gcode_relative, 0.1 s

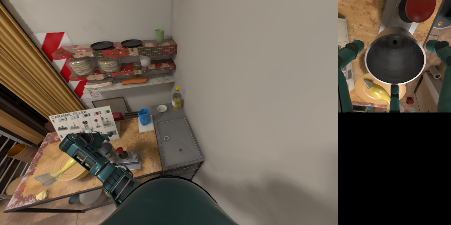R 402 411 1056, 0 0 -100, -100 7 0, 120, tips 0 -68 153, 60 35 152, -59 34 152. Base. Head 0 48. Camera 108 0 1733, 67 0 -74, 0 -100 0

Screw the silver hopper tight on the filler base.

G91 G1 X-0.3 Y0.0 Z0.2 A0.2 B0.0 C11.6 S120.9
